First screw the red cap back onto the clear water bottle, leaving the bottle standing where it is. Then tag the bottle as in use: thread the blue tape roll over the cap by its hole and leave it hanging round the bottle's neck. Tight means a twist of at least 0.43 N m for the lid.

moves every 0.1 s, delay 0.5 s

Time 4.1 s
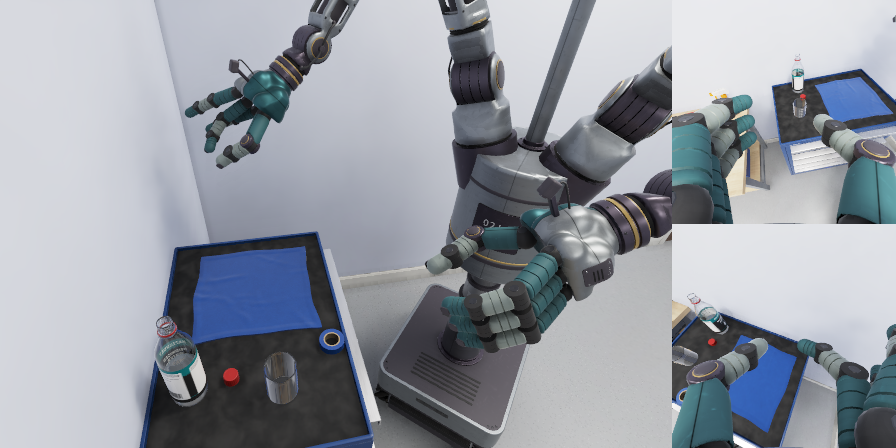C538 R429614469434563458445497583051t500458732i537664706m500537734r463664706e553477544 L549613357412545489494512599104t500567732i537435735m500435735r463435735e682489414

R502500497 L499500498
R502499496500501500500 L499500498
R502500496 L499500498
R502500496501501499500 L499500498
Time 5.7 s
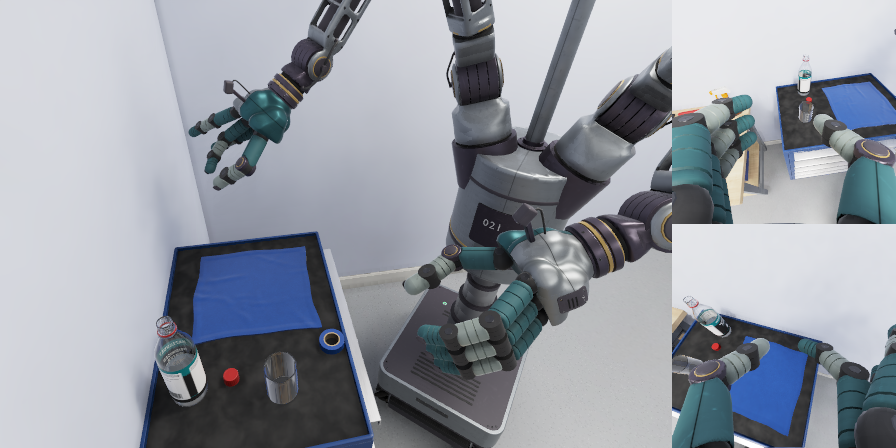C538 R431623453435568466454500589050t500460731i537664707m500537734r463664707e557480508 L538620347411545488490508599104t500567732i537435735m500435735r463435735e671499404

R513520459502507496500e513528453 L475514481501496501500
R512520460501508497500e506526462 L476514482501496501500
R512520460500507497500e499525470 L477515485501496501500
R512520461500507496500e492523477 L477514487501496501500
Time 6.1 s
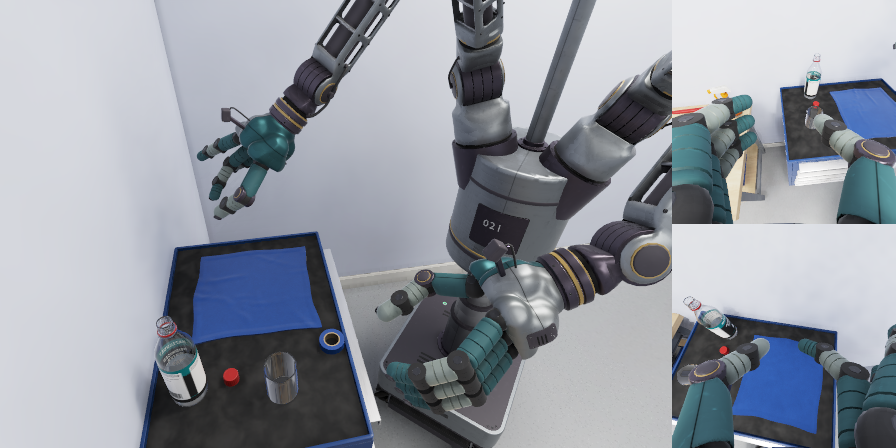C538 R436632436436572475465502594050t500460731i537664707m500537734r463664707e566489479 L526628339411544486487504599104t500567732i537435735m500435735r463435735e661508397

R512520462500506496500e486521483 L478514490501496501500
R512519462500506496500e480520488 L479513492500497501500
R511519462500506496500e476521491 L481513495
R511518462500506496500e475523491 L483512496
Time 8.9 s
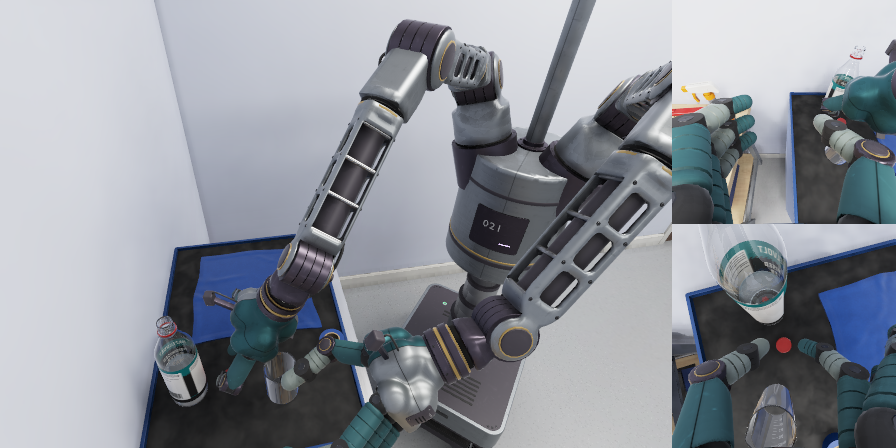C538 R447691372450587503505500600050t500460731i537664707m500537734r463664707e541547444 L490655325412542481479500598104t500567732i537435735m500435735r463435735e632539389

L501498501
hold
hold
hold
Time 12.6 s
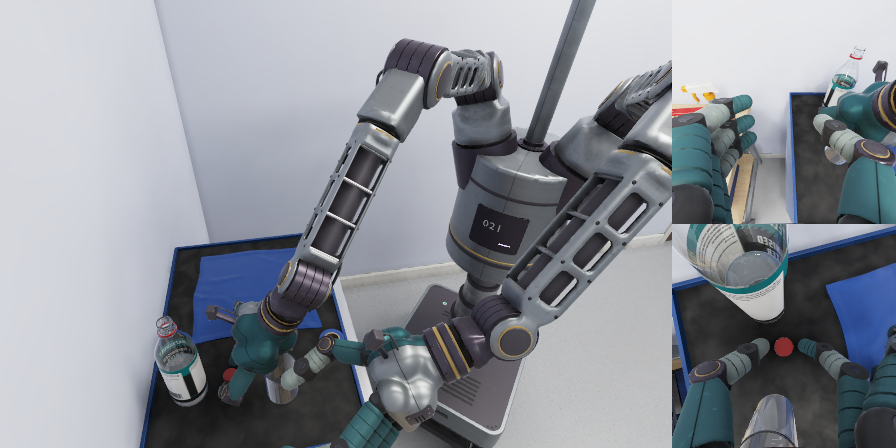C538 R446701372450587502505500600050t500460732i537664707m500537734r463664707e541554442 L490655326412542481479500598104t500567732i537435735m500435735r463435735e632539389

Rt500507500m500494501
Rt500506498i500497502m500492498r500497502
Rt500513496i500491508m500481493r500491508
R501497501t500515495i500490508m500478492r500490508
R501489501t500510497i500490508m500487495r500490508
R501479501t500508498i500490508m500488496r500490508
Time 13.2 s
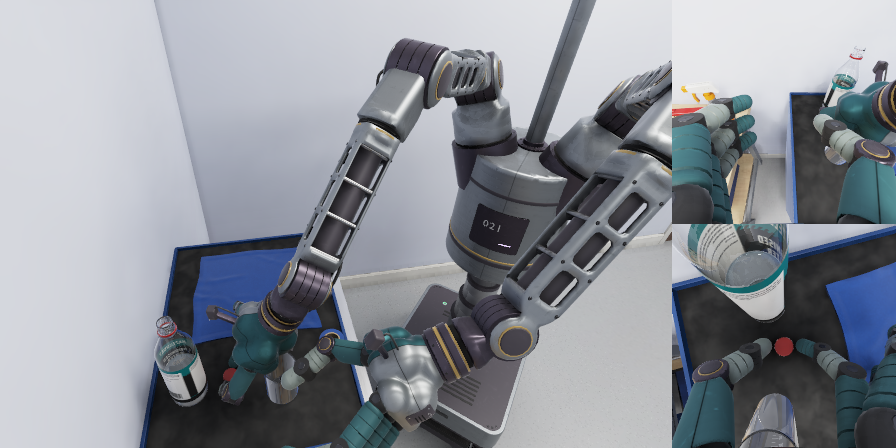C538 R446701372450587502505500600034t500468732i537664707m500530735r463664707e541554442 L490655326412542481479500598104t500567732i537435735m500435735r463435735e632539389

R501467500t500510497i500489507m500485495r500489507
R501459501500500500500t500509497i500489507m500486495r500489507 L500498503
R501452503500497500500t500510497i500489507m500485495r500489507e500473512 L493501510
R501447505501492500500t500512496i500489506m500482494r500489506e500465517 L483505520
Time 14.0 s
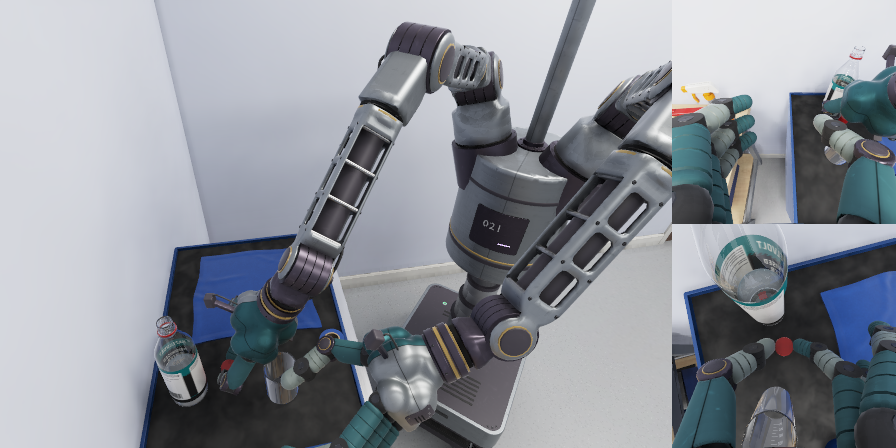C538 R446686373450586501503501600029t500470731i537641724m500528734r463641724e542542446 L489655327411542481479500598104t500567732i537435735m500435735r463435735e632539389

R501445507501484499500i500495502r500495502 L468511535
R501448507501485499500 L468512535
R498455505501486499500 L468511535
R493462502500487499500 L468511534
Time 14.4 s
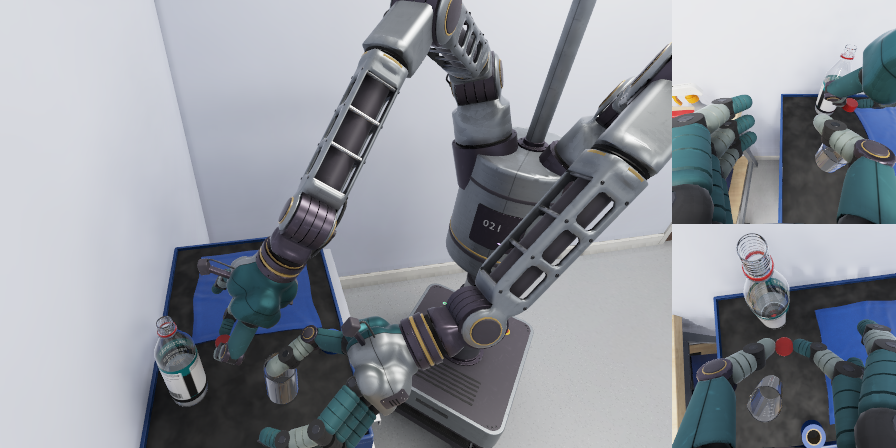C538 R446666375449586492485500599028t500471731i537630730m500527734r463630730e542521458 L478659337411542482480500598104t500567732i537435735m500435735r463435735e622543394

R486475496500491498500 L468511535e471519521
R479485491 L467512533e473521521
R478495487 L466513528e473525521
R481499488 L464513523e472530521
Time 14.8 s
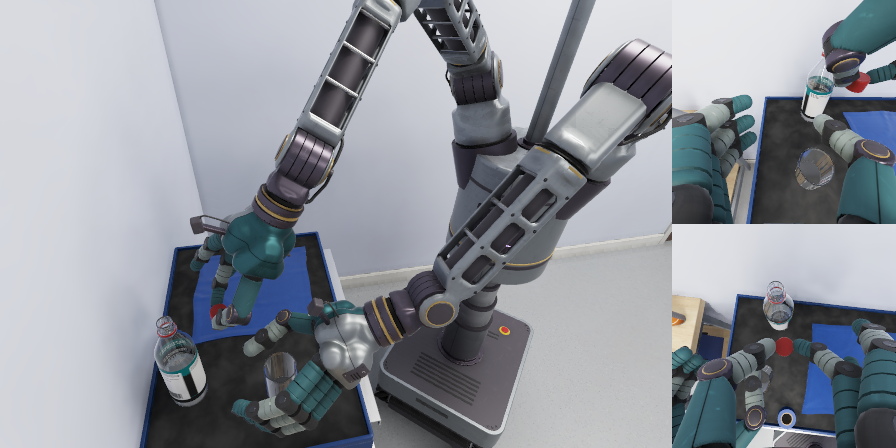C538 R446643377453586480460499592028t500471731i537624732m500527734r463624732e538508475 L463665352411542481479500598104t500567732i537435735m500435735r463435735e609547402

R485500491 L465514514
R489498494 L467513506
R495498497t500517494m500473489 L471511500
Rt500514495i500499500m500477491r500499500 L475509497
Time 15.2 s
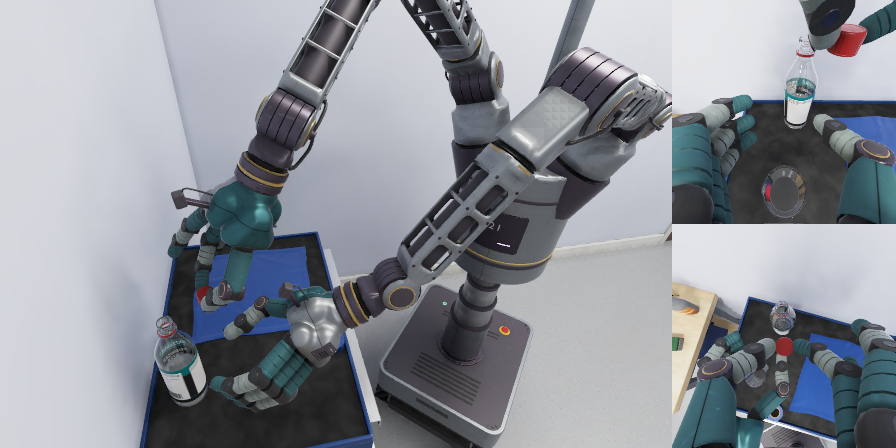C538 R440637375456587477453500588028t500471731i537624732m500527734r463624732e531511480 L451670363411543481479500598104t500567732i537435735m500435735r463435735e598553411

Rt500509497i500497501m500484495r500497501 L480507495
Rt500508498i500499501m500486496r500499501 L485506496
R502497501500500501500 L493502497
Ri500501500m500486495r500501500
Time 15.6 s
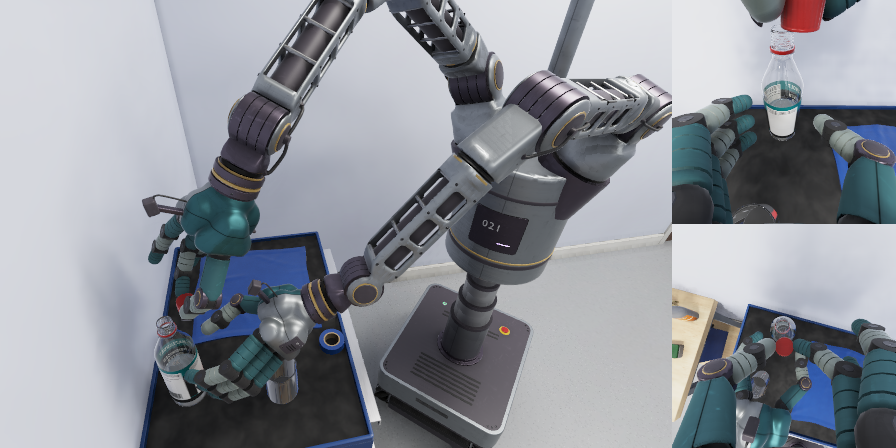C538 R433638371457587477453500588028t500471731i537624732m500527734r463624732e528515478 L434677368412543481479500598104t500567732i537435735m500435735r463435735e591567415

hold
hold
L502498501
L501498500t500494500i500506500m500506500r500506500
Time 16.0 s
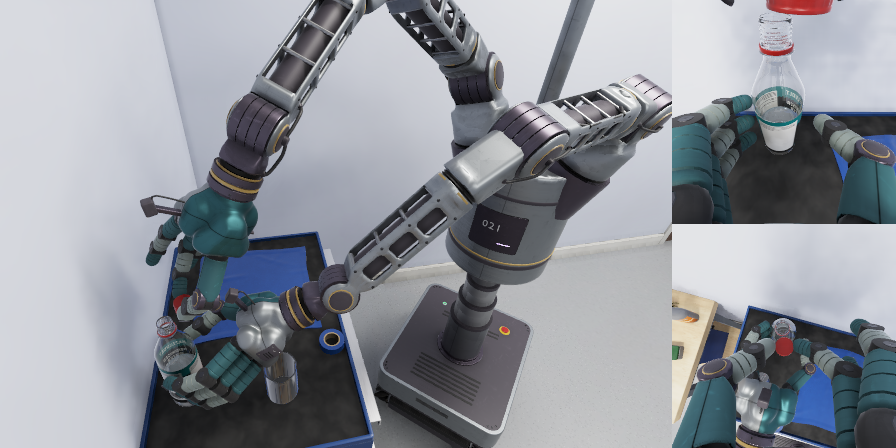C538 R433638371456587476453500588029t500470732i537623733m500528734r463623733e529515478 L427681366412543481479500598104t500567732i537435735m500435735r463435735e589578416

L502498498t500489500i500511500m500511500r500511500
R502498500t500508497i500501499m500487496r500501499 L502497497t500488500i500512500m500512500r500512500
L503497496t500488500i500512500m500512500r500512500
L502497498t500488500i500512500m500512500r500512500
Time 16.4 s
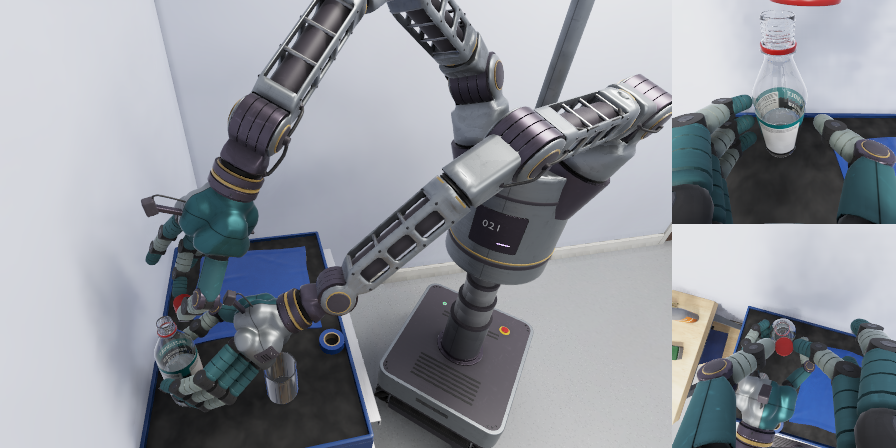C538 R434637371456586476453500588029t500470732i537623733m500528734r463623733e529515478 L427680366411542481479500598104t500567732i537435735m500435735r463435735e589578416

Lt500488500i500512500m500512500r500512500
Lt500498499i500500499m500500499r500500499
Lt500492498i500500499m500503499r500500499
Lt500484495i500503498m500507497r500504498
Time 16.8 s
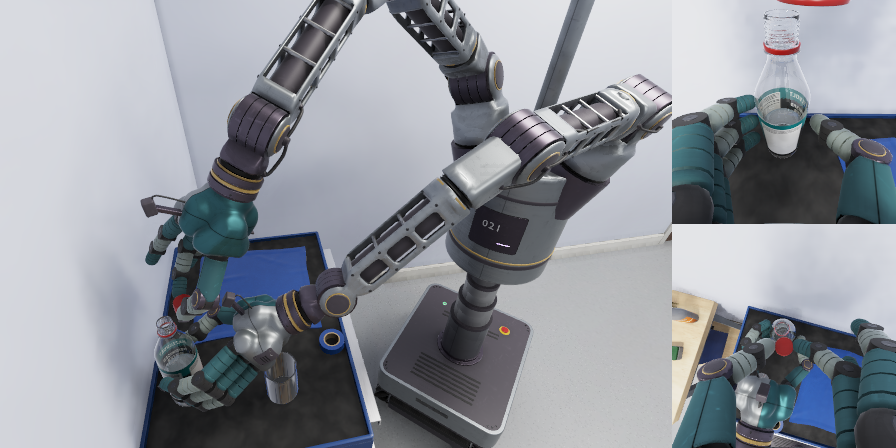C538 R433638371456586476453500588029t500470732i537623733m500528734r463623733e529515478 L427680364412542481479500598080t500556732i537447735m500447735r463447735e589579415

L503498501t500481495i500507498m500510498r500507498
Lt500479495i500511498m500515497r500511498
Lt500481496
Lr500511498
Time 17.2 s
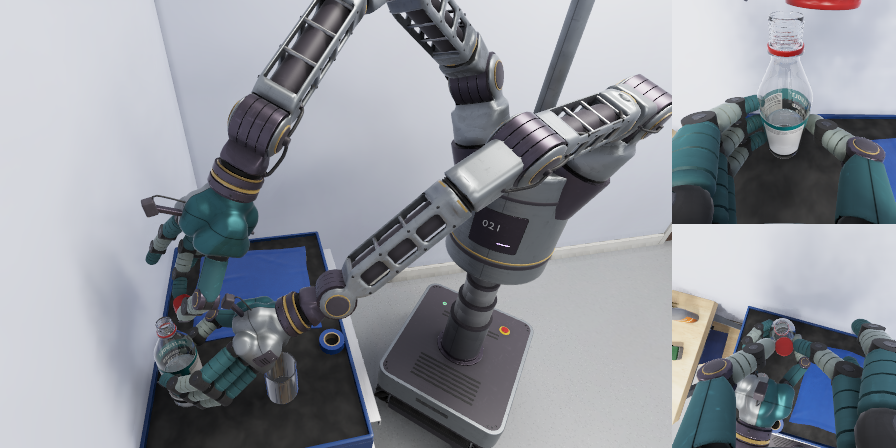C538 R433637371456586476453500588029t500470732i537624732m500528734r463624732e529515478 L427680364411542481479500598071t500551732i537454734m500451735r463454734e590579415

Lt500481496
hold
hold
hold
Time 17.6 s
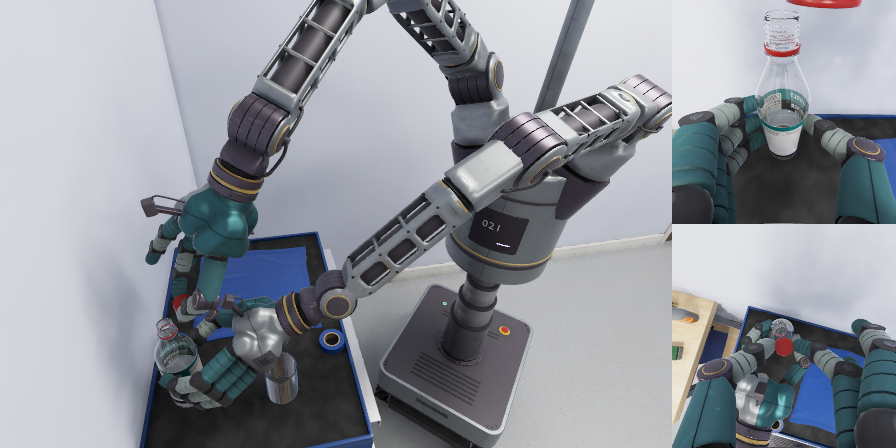C538 R433638371456586476453500588029t500470732i537624732m500528734r463624732e529515478 L427680363411542481479500598067t500547731i537456734m500453734r463455734e590579415

hold
L502499502
L502500502
L503501502
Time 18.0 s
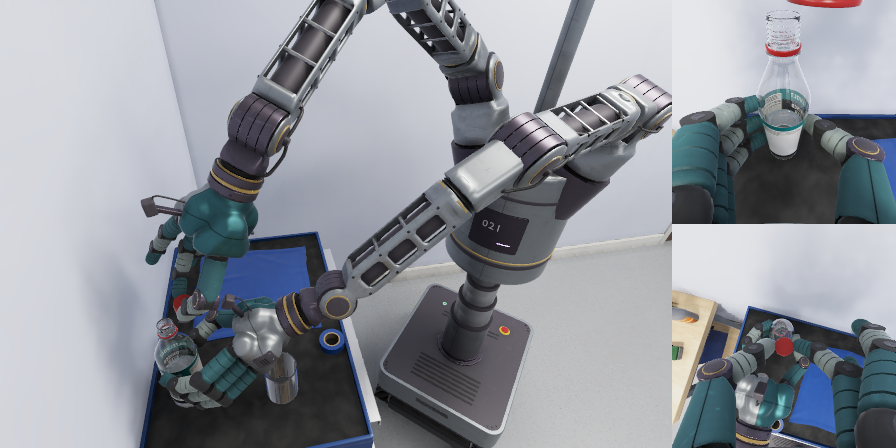C538 R433638371456586476453500588029t500470732i537624732m500528734r463624732e529515478 L427680363411542481479500598066t500547731i537456734m500453734r463456734e590580415

L503502502
hold
hold
R494499494e495515489
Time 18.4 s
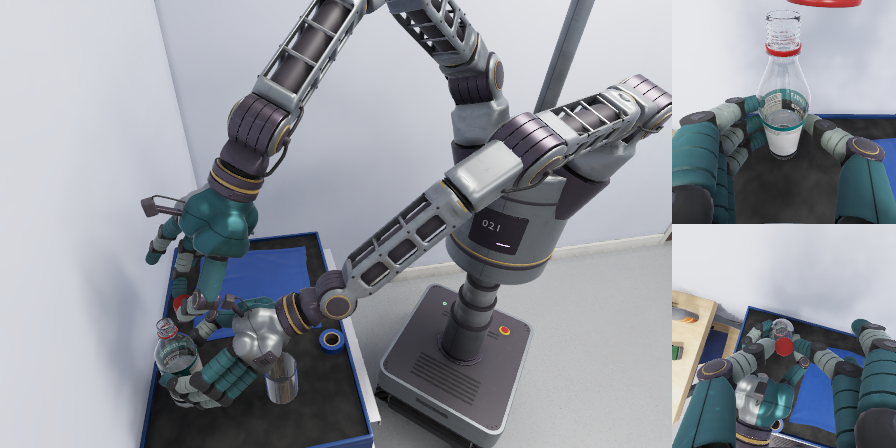C538 R434637371456586476453500588029t500470732i537624732m500528734r463624732e529515478 L427681363411542481479500598066t500547731i537456734m500453734r463456734e590580415

R486500487e492524484
R483501484t500509497m500485495
R485501487
R490500491
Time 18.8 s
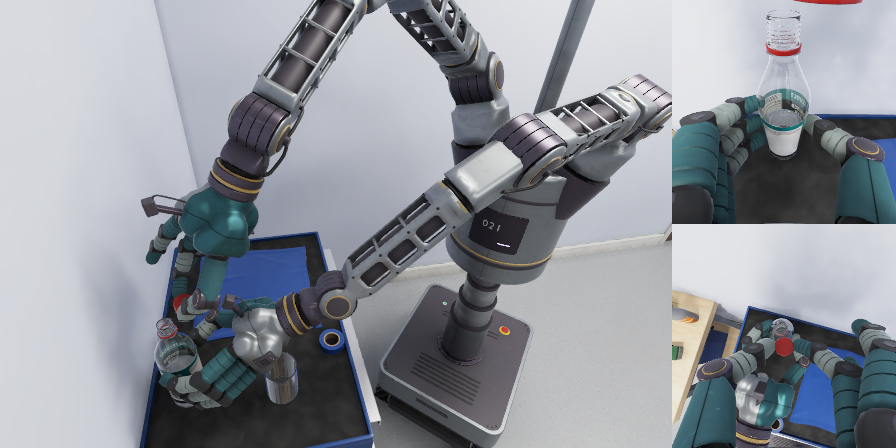C538 R434637371456586476453500588029t500470732i537624732m500528734r463624732e529515478 L427681363411542481479501598066t500547731i537456734m500453734r463456734e589580415

R494500495m500487495 L503502503
R498500497t500510497m500483494
Rt500508497m500486495
hold
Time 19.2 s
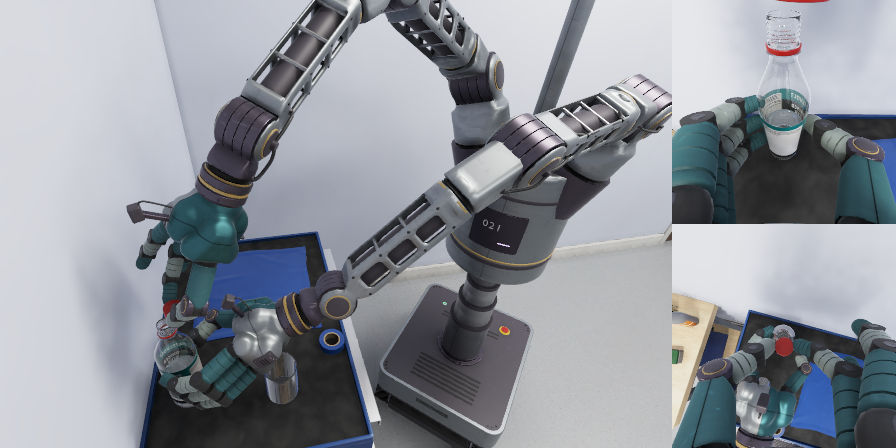C538 R428638366456587477453500588029t500470732i537624732m500528734r463624732e526523473 L427681363411542480479501598066t500548731i537456734m500453734r463456734e589580415

hold
R502498501t500509497
hold
hold
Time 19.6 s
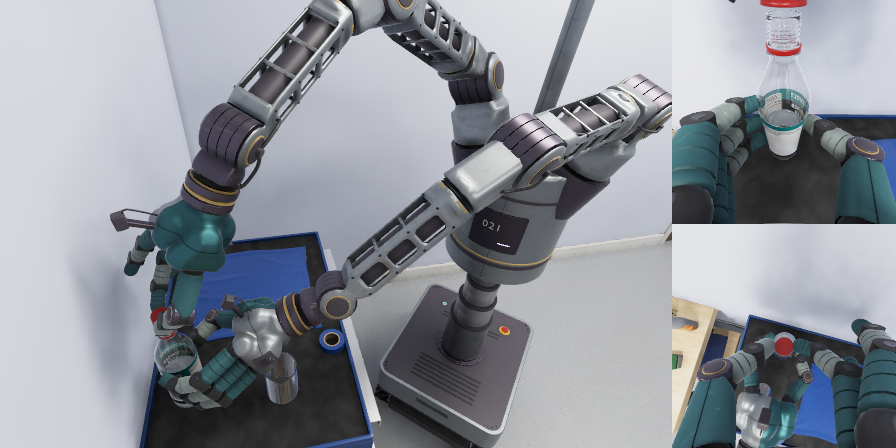C538 R425639364456587477453500588029t500470732i537624732m500527734r463624732e524526472 L427681363411542480479501598066t500547731i537456734m500453734r463456734e589580415

hold
hold
R502498500
hold
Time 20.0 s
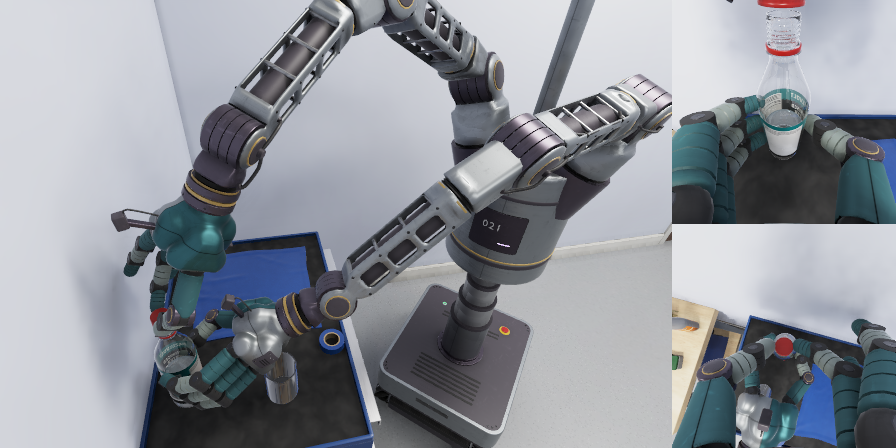C538 R425639364456586476453500588029t500470731i537624732m500527734r463624732e525525472 L427681363411542480479501598066t500547731i537456734m500453734r463456734e589580415

R502498501
hold
R502499501
R502501501
R502503501
R502503501
R502503500
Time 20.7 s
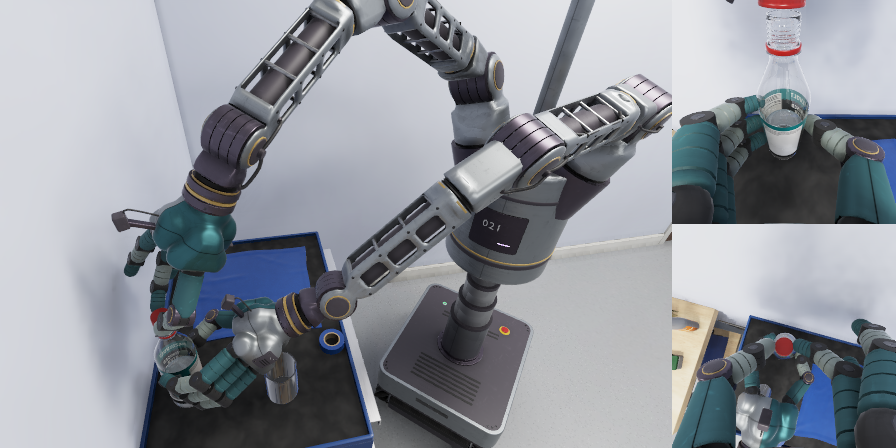C538 R425639364456586476453500588029t500470731i537624732m500527734r463624732e525525472 L427681363411542480479501598066t500547731i537456734m500453734r463456734e589580415

R502503500
R501503500
R501502501
R502502501
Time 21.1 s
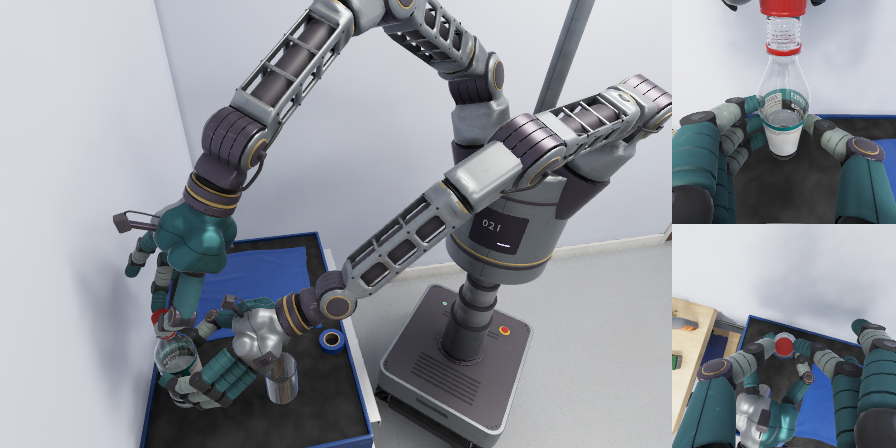C538 R425641364456586476453500588029t500470731i537624732m500527734r463624732e525525472 L426681363411542480479501598066t500547731i537456734m500453734r463456734e589580415

R502503501
R502503500
R502503500
R502502500
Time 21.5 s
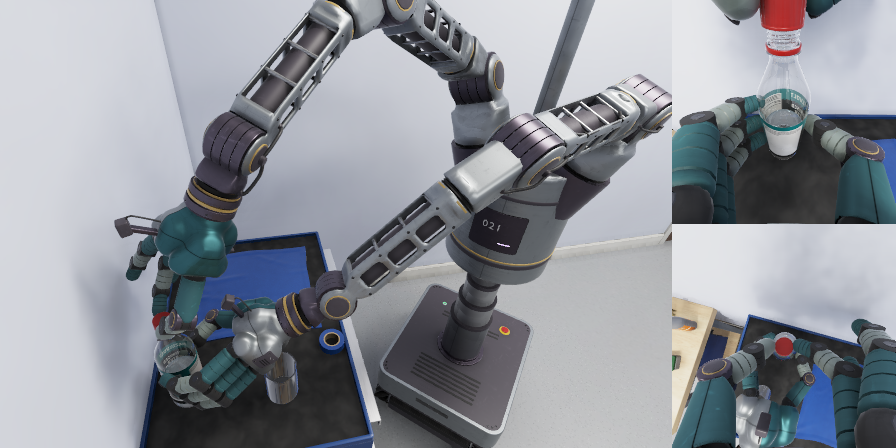C538 R425643364456586476453500588029t500470731i537624732m500527734r463624732e524526471 L426681363411542480479501598066t500547731i537456734m500453734r463456734e589580415

R502503501t500510497m500484495
Rt500512496m500481493
R502498500t500514496m500478492 L502498501500500500500
hold
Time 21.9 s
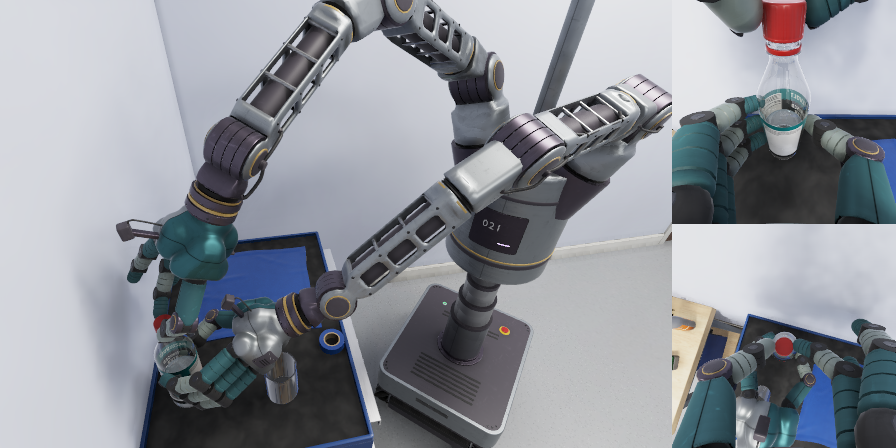C538 R425644364456586476453500588029t500470731i537624732m500527734r463624732e524527471 L426681363411542480479501598066t500547731i537456734m500453734r463456734e589580415

hold
Rt500514495
L503498502
hold
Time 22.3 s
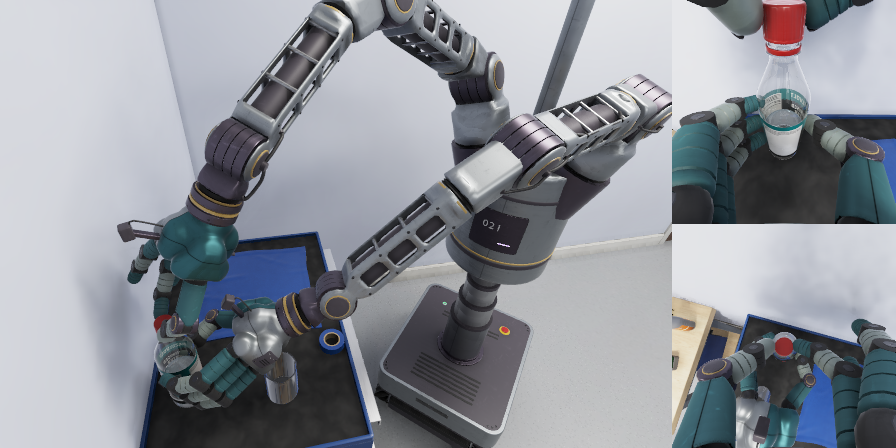C538 R425644364455586476453500588029t500470731i537624732m500527734r463624732e524527471 L427681363411542480479501598066t500547731i537456734m500453734r463456734e589580415

R502498501500503500500t500517494m500474490
R502499500500510500500t500519493m500471488
R503499499500516500500t500520493m500470488
R503498498500519501500
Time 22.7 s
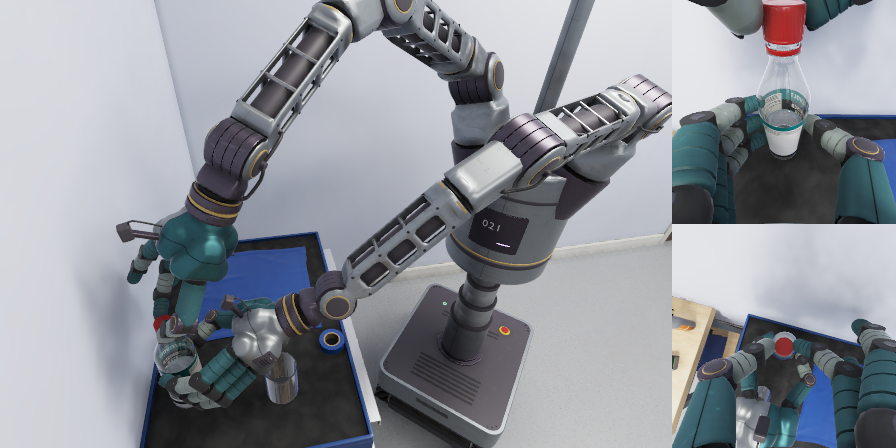C538 R425644364456586476453500588029t500470731i537624732m500527734r463624732e524527471 L427681363411542480479501598066t500547731i537456734m500453734r463456734e589580415

R503498498501519501500 L502498501
R502498498501519501500t500519493
R502499498501519501500
R502499498500519501500 L502498502
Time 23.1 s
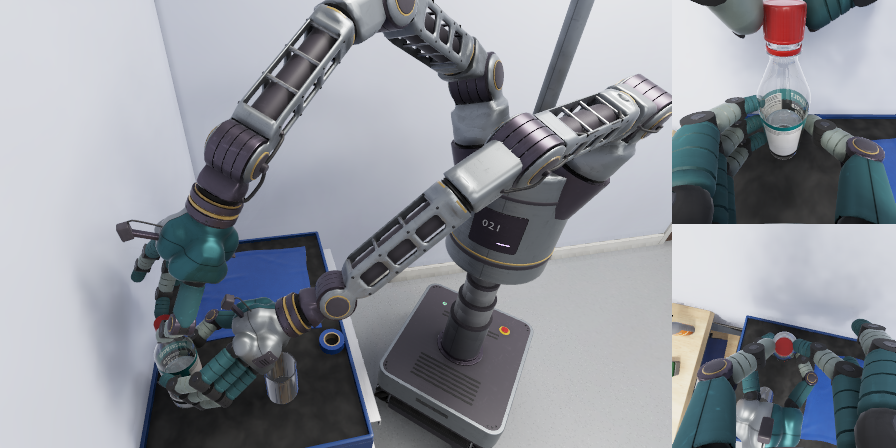C538 R425644364454587481464501593028t500471731i537624732m500527734r463624732e526529467 L427681363411542480479501598066t500548731i537457734m500453734r463456734e589580415

R503499499500515501500
R503498500500508502500
hold
hold
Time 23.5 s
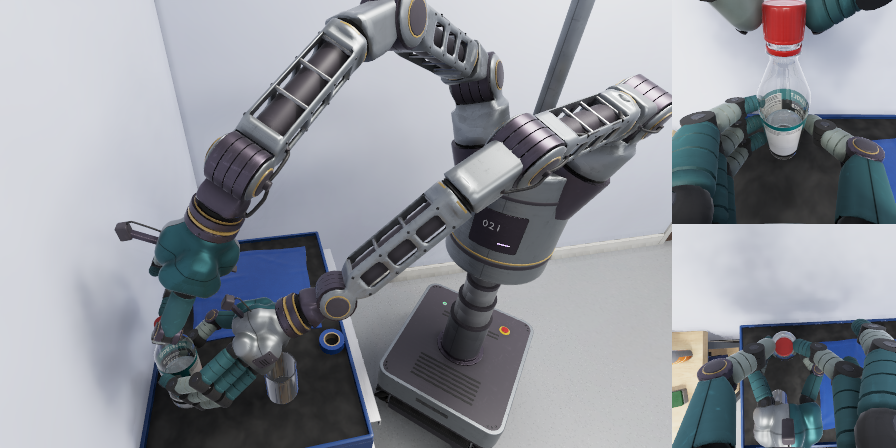C538 R425644364451587496493500600028t500471731i537624732m500527734r463624732e530537458 L426681363411542480479501598066t500548731i537457734m500453734r463456734e589580415

hold
R502498501500500500500t500513495m500479492
Rt500505499m500492498
R502498501t500499500m500501500
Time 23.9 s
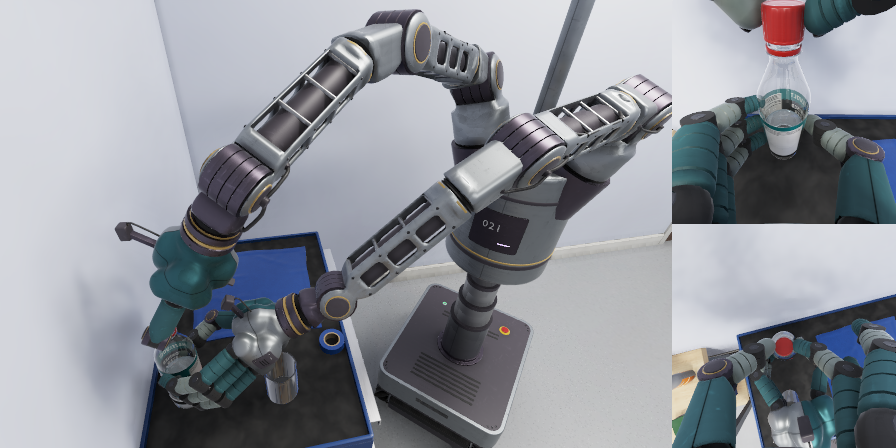C538 R425644364450587502504500600028t500471731i537624732m500527734r463624732e532543453 L427680363411542480479501598066t500548731i537457734m500453734r463456734e589580415

Rt500499500 L502498502
Rt500498500m500501500
Rt500498500m500502500
Rt500497500m500503500
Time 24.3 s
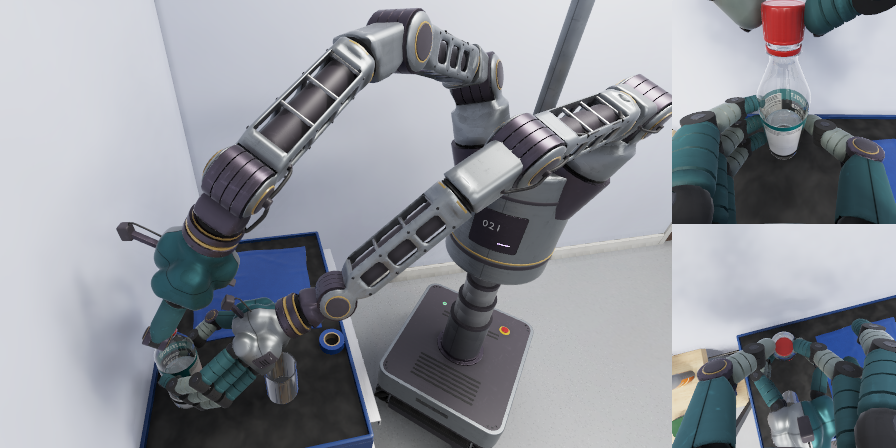C538 R425644364450586502504500600029t500470732i537624732m500527734r463624732e532543453 L427680363411542480479501598066t500548731i537457734m500453734r463456734e589580415

Rt500497499
Ri500507497r500507497
Rt500499500i500521489m500501500r500521489
Rt500499500i500522488m500501500r500522488
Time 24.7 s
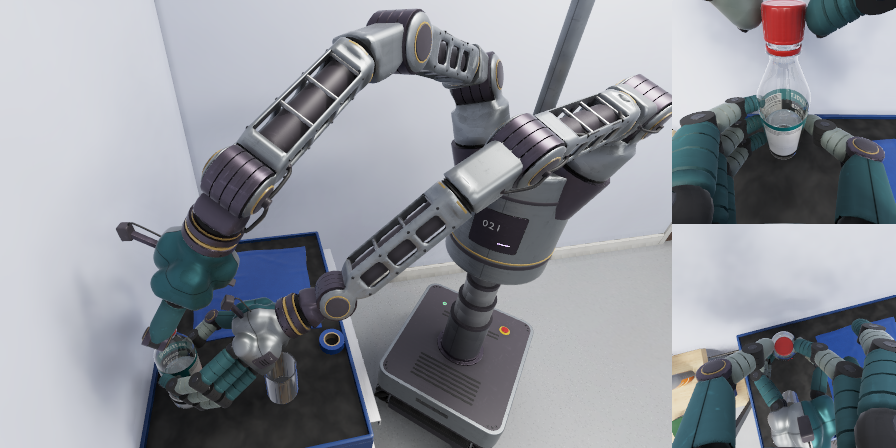C538 R425645364450587502504500600035t500467732i537624732m500530734r463624732e532543453 L426681363411542480479501598066t500548731i537457734m500453734r463456734e589580415

Ri500522486r500522486
R502498501500499500500i500520486r500520486
R501499501499494500500i500516488r500516488
R501500503498489500500i500510492r500510492
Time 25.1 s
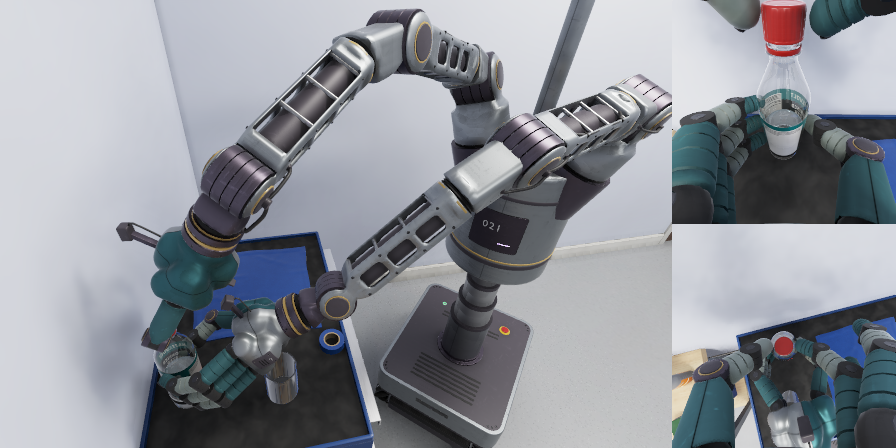C538 R425645364450586502504500600039t500465731i537637726m500532734r463637726e532543453 L426681363411542480479501598066t500548731i537457734m500453734r463456734e589580415

R501501505496485500500
R502501504495484499500
R502500503495484498500i500501499r500501499
R502499503496484498500
